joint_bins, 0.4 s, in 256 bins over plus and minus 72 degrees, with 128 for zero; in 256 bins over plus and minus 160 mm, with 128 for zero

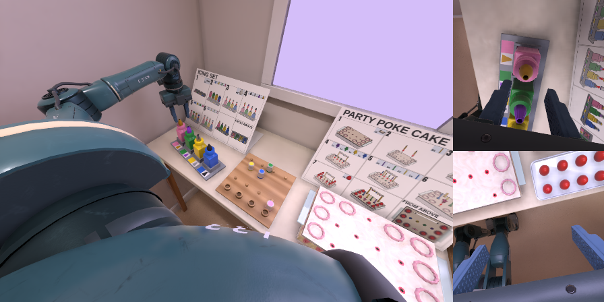R joints 96 87 -70 127 -73 111 -137, 300 -361 293, 0 0 -100, 0 -100 0, 110. L joints 51 78 -44 81 -98 96 -105, 416 552 162, 0 0 -100, 97 -25 0, 45. Torso joints 404. Base. Head 38 46. Camera 92 50 533, 55 43 -72, 62 -79 0

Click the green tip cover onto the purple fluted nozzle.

128 128 128 128 128 128 128 255 132 117 128 146 124 136 154 91 128 128 128 128 128 128
